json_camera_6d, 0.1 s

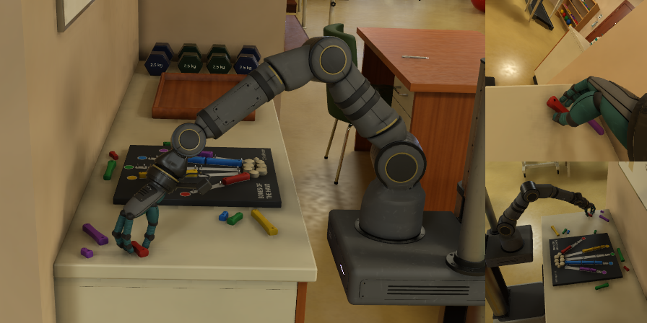R -196 155 1392, -9 94 32, -79 12 -60, 23, tips 13 22 105, 18 57 106, 4 57 105. Base. Camera 658, 4 -93 -35
{"arm": {"position": [-0.196, 0.155, 1.392], "rotation": [0.609, 0.305, -0.732, -0.787, 0.123, -0.604], "gripper": 0.023, "thumb": [0.013, 0.022, 0.105], "index": [0.018, 0.057, 0.106], "middle": [0.004, 0.057, 0.105]}, "base": [0.000, 0.000, 0.000]}

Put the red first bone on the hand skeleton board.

{"arm": {"position": [-0.196, 0.156, 1.392], "rotation": [0.609, 0.305, -0.732, -0.787, 0.123, -0.604], "gripper": 0.013, "thumb": [0.013, 0.028, 0.105], "index": [0.018, 0.051, 0.106], "middle": [0.004, 0.052, 0.105]}, "base": [0.000, 0.000, 0.000]}
